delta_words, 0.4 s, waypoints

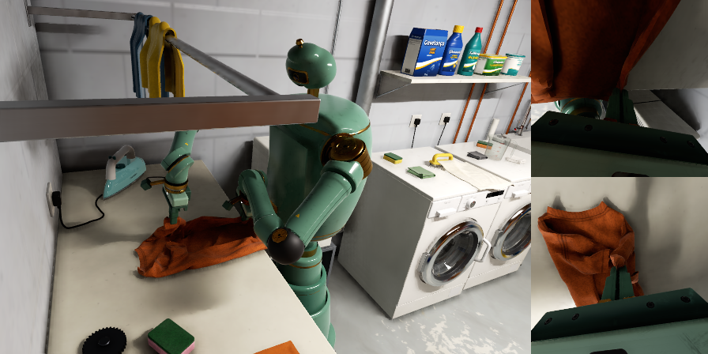R -238 638 949, -11 99 10, -47 -14 87, 3. L -18 693 1079, -11 90 42, -40 -43 81, 3. Base. Camera 1638, 4 44 90, 100 -9 0

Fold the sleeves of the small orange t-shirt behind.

R right 17 down 15 near 34 tipaway 2 ccw 8 close 2 L right 5 down 4 near 11 tipaway 5 tipleft 2 close 2 B500500500
